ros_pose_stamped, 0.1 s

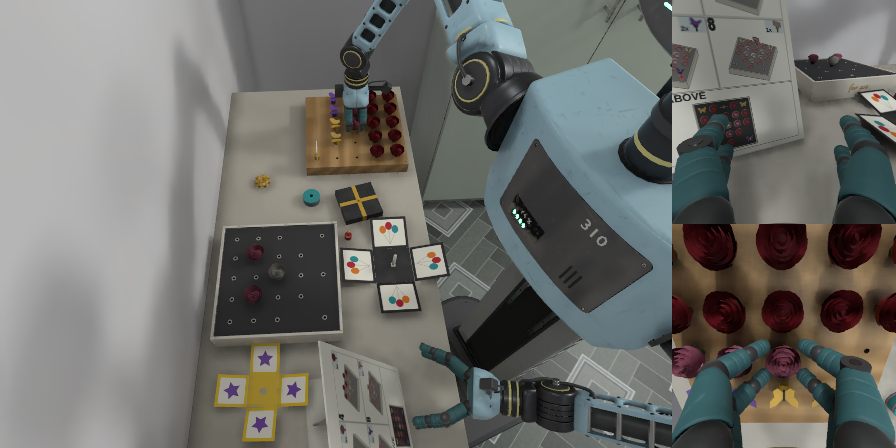R 115 -619 821, 0 0 -100, 34 94 0, 28, tips 18 -22 131, 19 22 131, -19 22 131, -19 -22 131. L 274 63 816, 80 -54 -26, -56 -83 0, 112, tips 19 66 131, 19 -66 131, -19 -66 131, -19 66 131. Base. Camera 483 142 1642, -20 -49 -85, -92 39 -1
right_pose: {position: {x: 0.1152, y: -0.6188, z: 0.8211}, orientation: {x: 0.173, y: 0.985, z: -0.001, w: 0.000}}
right_gripper: {position: 0.0275}
right_thumb: {thumb_x: 0.0182, thumb_y: -0.0219, thumb_z: 0.1306}
right_index: {index_x: 0.0186, index_y: 0.0219, index_z: 0.1308}
right_middle: {middle_x: -0.0186, middle_y: 0.0220, middle_z: 0.1310}
right_ring: {ring_x: -0.0186, ring_y: -0.0224, ring_z: 0.1313}
left_pose: {position: {x: 0.2743, y: 0.0631, z: 0.8158}, orientation: {x: 0.759, y: -0.233, z: 0.581, w: 0.178}}
left_gripper: {position: 0.1117}
left_thumb: {thumb_x: 0.0186, thumb_y: 0.0661, thumb_z: 0.1311}
left_index: {index_x: 0.0186, index_y: -0.0661, index_z: 0.1310}
left_middle: {middle_x: -0.0186, middle_y: -0.0661, middle_z: 0.1311}
left_ring: {ring_x: -0.0186, ring_y: 0.0661, ring_z: 0.1310}
base: {forward: 0.0000, left: 0.0000, turn_left: 0.000}

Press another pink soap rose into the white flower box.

right_pose: {position: {x: 0.1156, y: -0.6186, z: 0.8194}, orientation: {x: 0.173, y: 0.985, z: -0.002, w: 0.000}}
right_gripper: {position: 0.0281}
right_index: {index_x: 0.0186, index_y: 0.0223, index_z: 0.1312}
right_middle: {middle_x: -0.0186, middle_y: 0.0219, middle_z: 0.1310}
left_pose: {position: {x: 0.2742, y: 0.0629, z: 0.8158}, orientation: {x: 0.759, y: -0.233, z: 0.581, w: 0.179}}
left_thumb: {thumb_x: 0.0186, thumb_y: 0.0661, thumb_z: 0.1310}
left_index: {index_x: 0.0186, index_y: -0.0662, index_z: 0.1310}
left_middle: {middle_x: -0.0186, middle_y: -0.0662, middle_z: 0.1310}
base: {forward: 0.0001, left: 0.0000, turn_left: 0.000}
